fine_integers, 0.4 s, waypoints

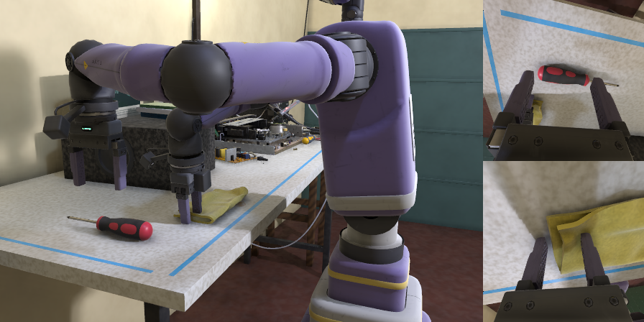R 334 123 15, 0 -12 -99, 2 -99 12, 38. L 388 311 123, 0 0 -100, 100 8 0, 64. Camera -61 814 298, 38 -90 -22, -92 -39 0
33394,12335,1541,30209,303,13,3754,38849,31135,12263,-21266,-23062,29,6422

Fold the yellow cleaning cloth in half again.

33416,11838,1466,29882,301,86,3230,38829,31117,12292,-21265,-23065,21,6422
